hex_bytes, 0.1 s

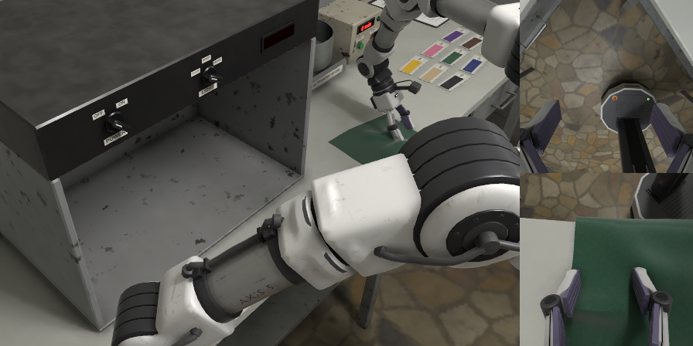R 420 934 1259, 47 81 -33, -58 0 -82, 59. L -99 680 303, 0 100 0, -5 0 100, 96. Camera 1800, 1 66 75, 100 -1 0

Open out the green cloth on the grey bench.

8418137D182B82F7FF627800800800800800800000
